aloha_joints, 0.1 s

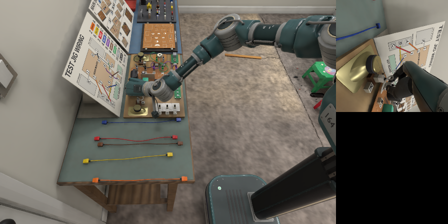R joints 49 52 -84 77 -6 -56 59, 613 -425 828, 15 -70 -70, 99 5 16, 0, tips 16 34 124, 17 54 126, 6 45 63, -11 43 56, -22 42 51. Torso joints 777. Base. Camera 478 207 1550, -3 -57 -82, -100 2 1
[0.859, 0.900, -1.471, 1.336, -0.097, -0.984, 1.026, 0.00, 0.016, 0.034, 0.124, 0.017, 0.054, 0.126, 0.006, 0.045, 0.063, -0.011, 0.043, 0.056, -0.022, 0.042, 0.051, 0.777, 0.000, 0.000, 0.000]

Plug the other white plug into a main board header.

[0.856, 0.893, -1.471, 1.319, -0.102, -0.973, 1.033, 0.00, 0.022, 0.048, 0.120, 0.018, 0.042, 0.122, 0.006, 0.045, 0.063, -0.011, 0.043, 0.056, -0.021, 0.041, 0.051, 0.777, 0.000, 0.000, 0.000]
